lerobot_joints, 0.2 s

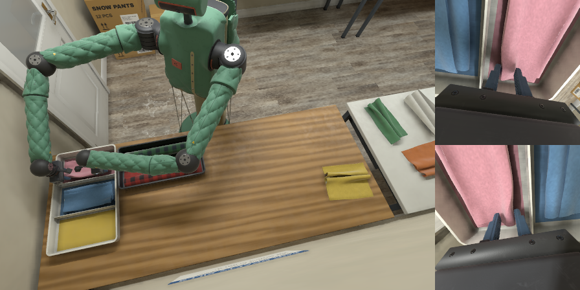R joints 95 45 -118 78 -82 74 -96, 884 -418 43, -11 -9 -99, 79 59 -14, 30. L joints 74 3 -88 76 81 -85 19, 761 -253 43, -11 -8 -99, -79 -59 13, 30. Torso joints 687. Base. Camera 902 509 1272, -39 -17 -90, -40 91 1
{"right_j1.pos": 94.7, "right_j2.pos": 44.6, "right_j3.pos": -118.0, "right_j4.pos": 77.8, "right_j5.pos": -82.5, "right_j6.pos": 74.3, "right_j7.pos": -95.7, "right_grip.pos": 27, "left_j1.pos": 74.4, "left_j2.pos": 3.0, "left_j3.pos": -88.0, "left_j4.pos": 76.2, "left_j5.pos": 81.2, "left_j6.pos": -84.6, "left_j7.pos": 19.5, "left_grip.pos": 27, "t1.pos": 686.8, "forward.pos": 0.0, "left.pos": 0.0, "turn_left.pos": 0.0}

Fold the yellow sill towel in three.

{"right_j1.pos": 96.1, "right_j2.pos": 45.6, "right_j3.pos": -117.3, "right_j4.pos": 79.1, "right_j5.pos": -82.3, "right_j6.pos": 75.0, "right_j7.pos": -95.5, "right_grip.pos": 27, "left_j1.pos": 75.8, "left_j2.pos": 3.2, "left_j3.pos": -87.5, "left_j4.pos": 77.5, "left_j5.pos": 81.5, "left_j6.pos": -85.9, "left_j7.pos": 20.6, "left_grip.pos": 27, "t1.pos": 686.9, "forward.pos": 0.0, "left.pos": 0.0, "turn_left.pos": 0.0}
